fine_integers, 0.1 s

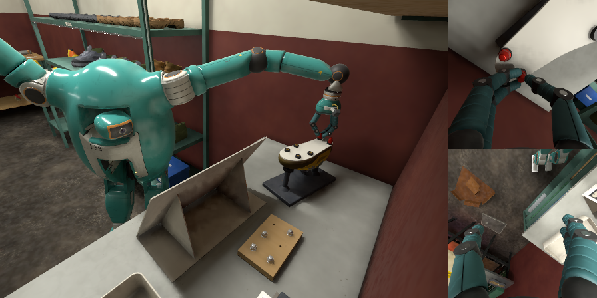R 365 -306 468, 0 0 -100, 0 100 0, 126, tips 0 -75 146, 12 74 147, -12 74 147. L 58 804 202, 0 0 -100, -13 -99 0, 4, tips 0 12 145, 12 -9 145, -12 -9 146. Base. Camera 850 334 600, -86 8 -51, 7 100 4
36467,-30627,46753,5,31401,4,12610,0,-7489,14559,1152,7363,14674,-1151,7363,14674,5787,80354,20204,31341,-2103,-64,419,0,1201,14458,1152,-936,14512,-1151,-920,14571,0,0,0

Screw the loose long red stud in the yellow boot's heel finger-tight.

36473,-30590,46756,4,31402,-1,12610,0,-7487,14559,1151,7360,14675,-1152,7360,14675,5785,80496,20004,31350,-1967,-64,110,0,1101,14458,1152,-836,14512,-1151,-841,14547,5,-5,0
